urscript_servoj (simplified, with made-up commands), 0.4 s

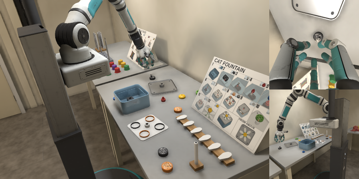R joints -34 52 96 -31 18 -52, 594 317 121, 32 2 -95, -40 91 -11, 43, tips 0 -30 147, 28 -9 147, 17 24 147, -18 24 146, -28 -9 147. Torso joints 833. Base. Camera -122 -983 686, 36 82 -45, 87 -46 -14
servoj([-0.5983, 0.9128, 1.6761, -0.5391, 0.3103, -0.9049])
rq_move(186)
set_thumb([0.000, -0.030, 0.147])
set_index([0.028, -0.009, 0.147])
set_middle([0.017, 0.024, 0.147])
set_ring([-0.018, 0.024, 0.146])
set_little([-0.028, -0.009, 0.147])
set_torso([0.833])
set_base([0.000, 0.000, 0.0000])

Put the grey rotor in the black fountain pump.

servoj([-0.5593, 0.9900, 1.4783, -0.1367, 0.5680, -1.0286])
set_thumb([0.000, -0.029, 0.147])
